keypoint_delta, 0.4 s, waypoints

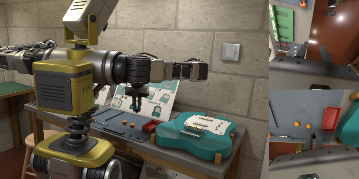R 17 395 1098, 0 100 0, 95 0 -31, 13. L -449 301 1234, 0 100 0, -59 0 -81, 44. Base. Camera 503, 0 26 97, 100 -1 0

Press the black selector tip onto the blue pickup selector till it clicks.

R661501477512500497488499504 L500500500500500500500500500 B500500500
